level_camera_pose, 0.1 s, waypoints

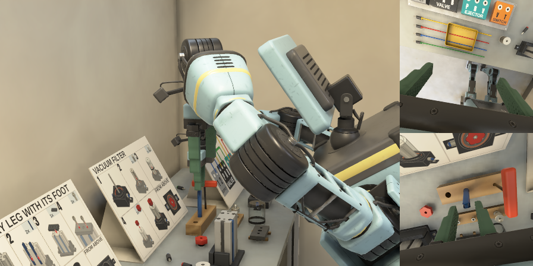R -10 537 1724, -1 100 1, 27 -1 96, 30. L 2 294 1118, 0 100 1, 27 -1 96, 110. Base. Camera 679, 0 21 98, 100 2 0
R498634681499600501527499596030 L501573529500600501527499596110 B500500500

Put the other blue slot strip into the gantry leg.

R498638681500600500527500596030 L500573530500600500527500596110
